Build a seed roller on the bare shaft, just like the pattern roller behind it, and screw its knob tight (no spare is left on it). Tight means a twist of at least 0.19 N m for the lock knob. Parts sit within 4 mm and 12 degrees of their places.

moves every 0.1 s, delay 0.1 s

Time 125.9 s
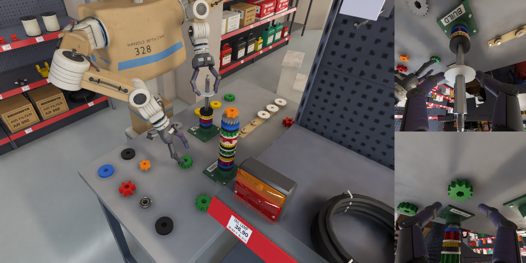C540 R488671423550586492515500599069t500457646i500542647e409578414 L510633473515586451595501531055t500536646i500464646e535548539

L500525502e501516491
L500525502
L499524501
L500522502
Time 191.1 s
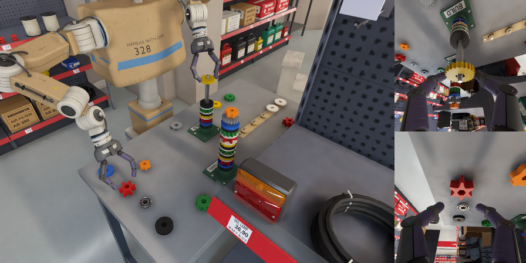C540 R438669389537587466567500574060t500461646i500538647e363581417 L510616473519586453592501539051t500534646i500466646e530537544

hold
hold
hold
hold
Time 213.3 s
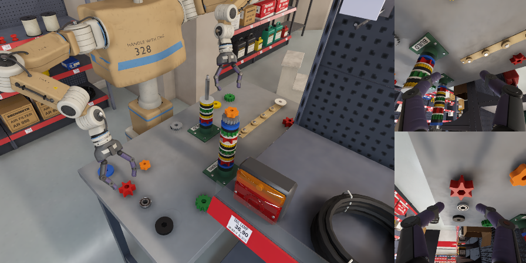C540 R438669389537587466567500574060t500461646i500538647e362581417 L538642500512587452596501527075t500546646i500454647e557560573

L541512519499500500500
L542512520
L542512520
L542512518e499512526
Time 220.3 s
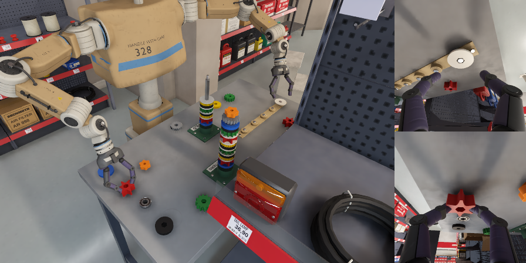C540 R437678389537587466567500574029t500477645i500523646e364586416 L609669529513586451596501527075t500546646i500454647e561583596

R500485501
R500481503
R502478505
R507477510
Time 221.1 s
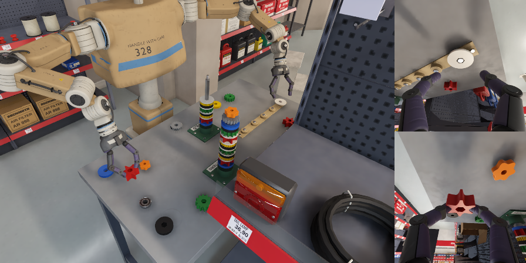C540 R443662396538586467566500575029t500477645i500523646e365581416 L609669529513586451596501527075t500546646i500454647e561583596

R523472527500495500500
R524470528500494500500
R524470529500493501500e532476496
R524471529500493501500
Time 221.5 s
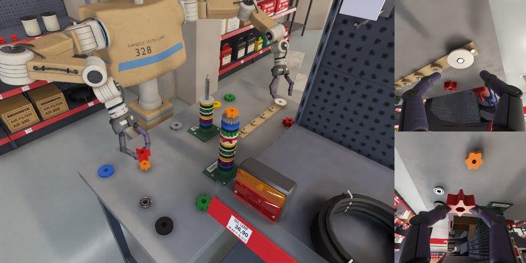C540 R453651407541586470560500580029t500477645i500523646e374575413 L609670529513586451596501527075t500546646i500454647e561583596

R524471529500493500500
R523471529501493500500
R523470529501492500500
R524470529500492500500e528474508
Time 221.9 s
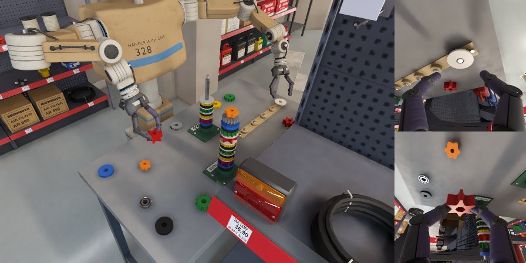C540 R463639419543586474552500586029t500477645i500523646e386565413 L610670529513586451596501527075t500546646i500454647e561583596

R524470530500492500500
R523470529500492500500
R524469529501492500500
R524470528501492500500
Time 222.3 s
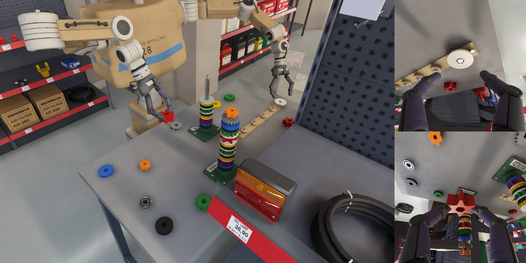C540 R474627431546586478541501591029t500477645i500523646e398554417 L610670529512586451596501527075t500546646i500454647e561583596

R524470529500492500500
R522470528500492499500e521479516
R522470529500493499500
R523471529500494500500
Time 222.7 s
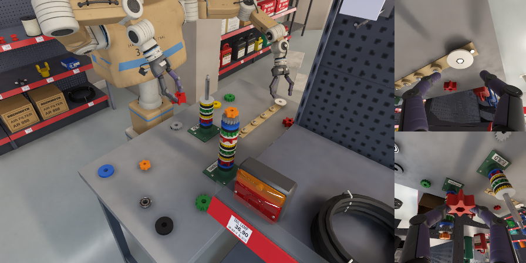C540 R484615443548586484531501595029t500477645i500523646e407545424 L610670529512586451596501527075t500546646i500454647e561583596

R524472529500494500500
R525475529501494499500
R526478531501495499500
R525486530
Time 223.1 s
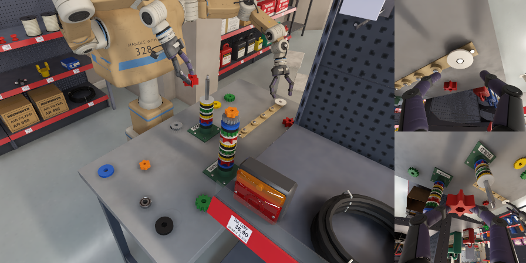C540 R495605455549587488523500597029t500477645i500523646e416538432 L610670529513586451596501527075t500546646i500454647e561583596

R524492529e526493527
R522496527
R518499523
R514500519
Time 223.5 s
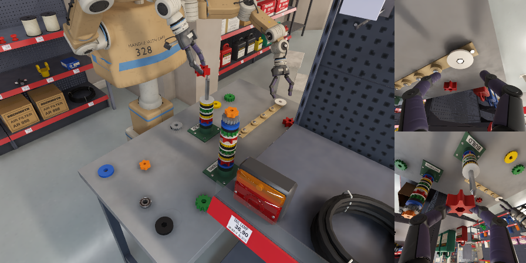C540 R505602467548587489522500598029t500477645i500523646e427535443 L610670529512586451596501527075t500546646i500454647e561583596

R511503515
R507505509
R503507504
R499505501
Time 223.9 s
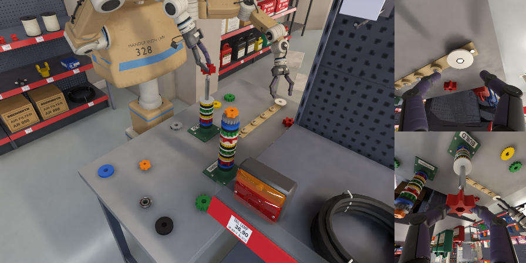C540 R510604472549587489522500598029t500477645i500523646e433535448 L610670529513586451596501527075t500546646i500454647e561583596

hold
R498499500
hold
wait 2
R497499500
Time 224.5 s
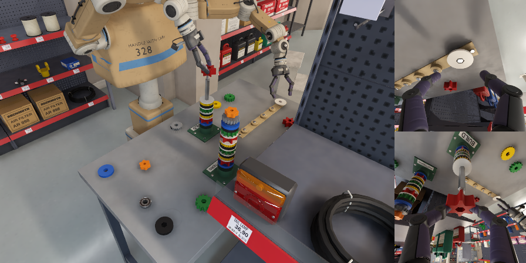C540 R510605472549587489522500598029t500477645i500523646e434536448 L610670529512586451596501527075t500546646i500454647e561583596

hold
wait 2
R497500500
R497502501500500501500
R497503502501500502500
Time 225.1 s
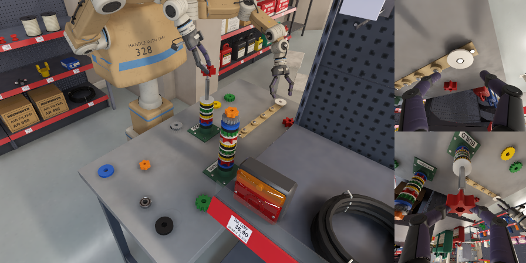C540 R510606472549586489522500598029t500477645i500523646e433536447 L610670529512586451596501527075t500546646i500454647e561583596

R497504502
R498504501
R498505500
R498504500
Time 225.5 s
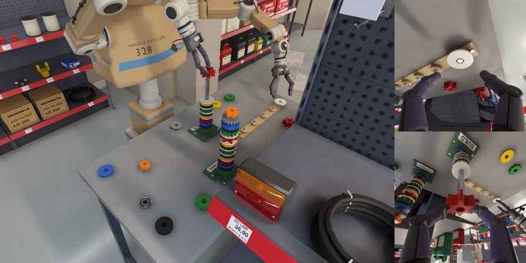C540 R510608473547587490522500598029t500477645i500523646e434537447 L610670529512586451596501527075t500546646i500454647e561583596

R498504500
R498504500
R498505500
R498505500
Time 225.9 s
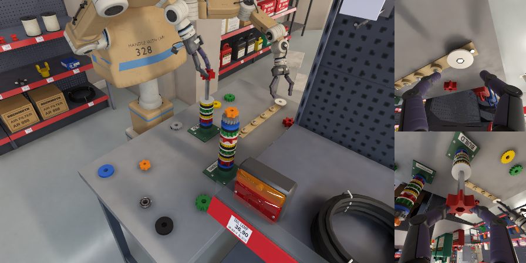C540 R510610472547588490522500598029t500477645i500523646e435538447 L610670529512586451596501526075t500546646i500454647e561583596

R498504500
R498504501
R498504501
R498505500
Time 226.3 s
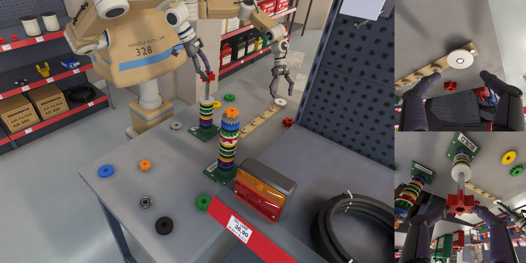C540 R510612472547587490522500598029t500477645i500523646e436540446 L610670529512586451596501527075t500546646i500454647e561583596

R498505500
R498504500
hold
hold
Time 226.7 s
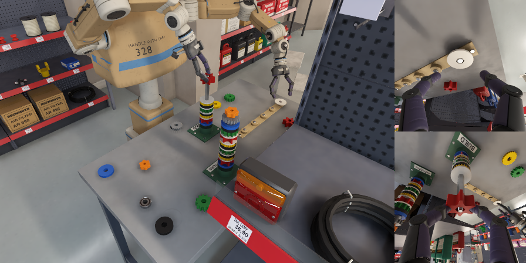C540 R510614473547587490522500598029t500477645i500523646e437541446 L610670529512586451596501527075t500546646i500454647e561583596

hold
R498506500
R498513500
R498519500
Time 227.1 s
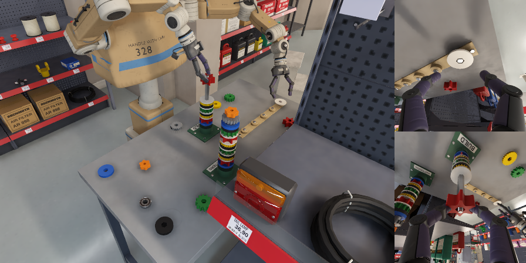C540 R510616473547588490522500598029t500477645i500523646e437541446 L610670529512586451596501527075t500546646i500454647e561583596

R498521500
R497523500e508511499
R497523500
R498522499
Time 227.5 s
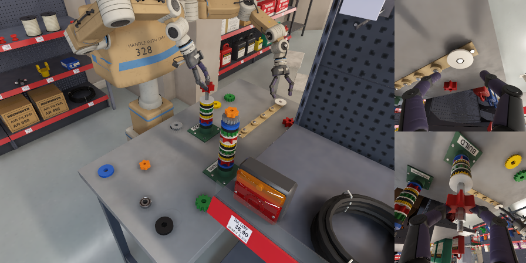C540 R510625473547588490522500598029t500477645i500523646e440546445 L610670529512586451596501527075t500546646i500454647e561583596

R498521499
R498517499
R498511500
hold
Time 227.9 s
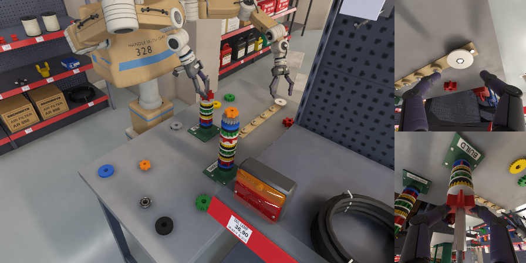C540 R510634472547588490522500598029t500477645i500523646e443551444 L610670529512586451596501527075t500546646i500454647e561583596

hold
R498500500
hold
Rt500509497i500487496
Rt500503499i500495499
Rt500499500i500501500
Rt500497500i500503500
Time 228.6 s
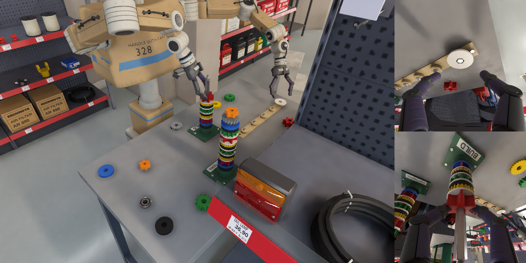C540 R510635472547587490522500598030t500477645i500524646e443552444 L610670529512586451596501527075t500546646i500454647e561583596

Rt500495500i500504500
Rt500482501i500517500
Rt500480501i500520500
Rt500485500i500515500
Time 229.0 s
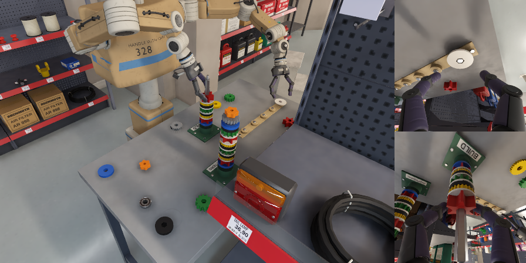C540 R510636472547588490522500598052t500465646i500534647e443552444 L610670529512586451596501526075t500546646i500454647e561583596

hold
hold
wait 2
R497498500
R494496501
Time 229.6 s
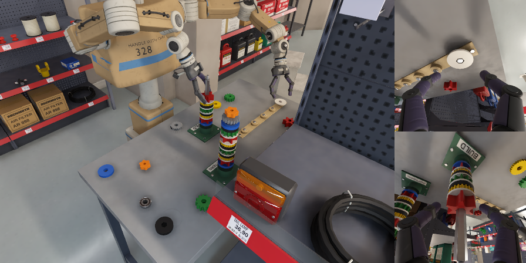C540 R510635472547587490522500598073t500455646i500545647e443552444 L610670529512586451596501527075t500546646i500454647e561583596

R490493502
R484490504
R479489504
R477487505
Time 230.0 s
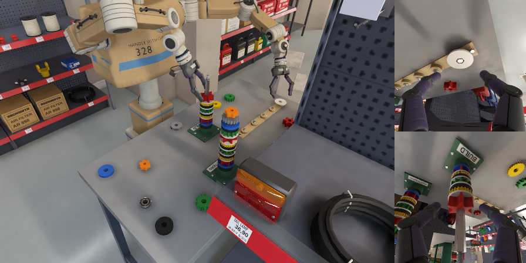C540 R505633474548587490522500598073t500455646i500545647e442550443 L610670529512586451596501526075t500546646i500454647e561583596

R477487505
R478486505
R480488505
R487492503
